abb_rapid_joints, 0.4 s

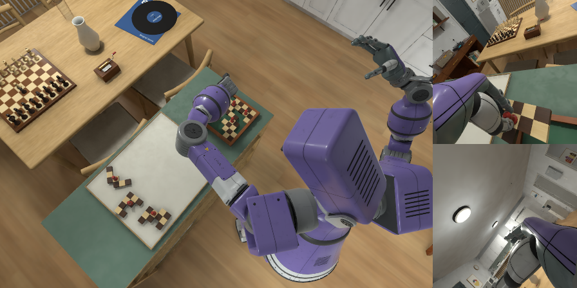R joints 39 42 17 120 -74 50 -119, 414 -199 546, 0 99 16, 97 -4 24, 96, tips 15 -12 123, 21 106 124, 4 106 125, -13 107 122. L joints 102 36 -108 78 64 -91 126, 549 279 126, -1 -4 -100, -19 -98 4, 8, tips 15 -33 125, 24 -56 127, 7 -56 125, -10 -38 60. Torso joints 515. Base. Camera 5 338 1134, 34 -8 -94, -18 -98 2
T_ROB_R: MoveAbsJ [39.3,42.1,16.7,120.0,-74.3,49.8,-119.4], vmax, fine, tool0;
T_ROB_R: g_MoveTo 96.0;
T_ROB_R: Set_thumb [15.0,-12.0,123.1];
T_ROB_R: Set_index [21.1,105.6,124.2];
T_ROB_R: Set_middle [4.0,106.2,125.3];
T_ROB_R: Set_ring [-12.5,106.7,121.6];
T_ROB_L: MoveAbsJ [101.7,35.6,-107.6,78.3,63.8,-91.5,125.5], vmax, fine, tool0;
T_ROB_L: g_MoveTo 7.9;
T_ROB_L: Set_thumb [14.6,-33.2,125.1];
T_ROB_L: Set_index [24.3,-56.1,126.5];
T_ROB_L: Set_middle [6.7,-56.2,125.2];
T_ROB_L: Set_ring [-9.9,-38.5,60.5];
Set_torso [515.3];
Set_base [0.0,0.0,0.0];

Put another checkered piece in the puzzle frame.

T_ROB_R: MoveAbsJ [39.2,42.1,16.7,120.0,-74.3,49.8,-119.5], vmax, fine, tool0;
T_ROB_L: MoveAbsJ [98.0,27.2,-106.7,68.0,66.0,-92.8,130.2], vmax, fine, tool0;
T_ROB_L: g_MoveTo 0.0;
T_ROB_L: Set_thumb [16.1,-42.3,122.8];
T_ROB_L: Set_index [22.9,-50.6,125.1];
T_ROB_L: Set_middle [6.5,-52.4,123.5];
T_ROB_L: Set_ring [-9.9,-38.5,60.4];
Set_base [0.1,0.0,0.0];
